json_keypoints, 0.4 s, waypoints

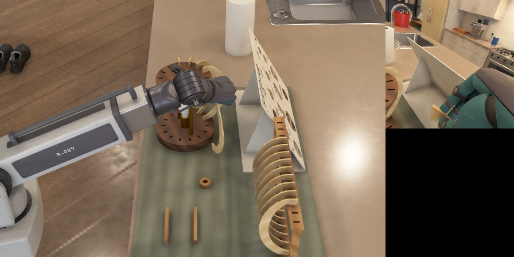R 667 121 1211, 3 45 -89, 95 26 16, 0, tips 16 41 122, 23 57 121, 7 53 123, -8 29 64, -17 31 56. Base. Camera 277 -1150 2233, 19 74 -65, 97 -26 -1
{"arm": {"points": [663.3, 66.7, 1318.4, 657.0, 118.1, 1209.6, 676.0, 123.3, 1212.9], "thumb": [15.6, 41.1, 121.6], "index": [23.4, 57.4, 121.4], "middle": [7.0, 53.3, 123.3], "ring": [-7.8, 29.1, 63.7], "little": [-16.8, 31.0, 56.2]}, "base": [0.0, 0.0, 0.000]}

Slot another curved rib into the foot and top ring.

{"arm": {"points": [679.7, 133.9, 1307.6, 659.5, 182.1, 1199.1, 676.8, 191.9, 1202.1], "thumb": [15.8, 55.4, 115.2], "index": [21.9, 52.5, 119.9], "middle": [5.2, 43.0, 117.9], "ring": [-7.9, 29.3, 62.9], "little": [-16.4, 31.1, 56.7]}}
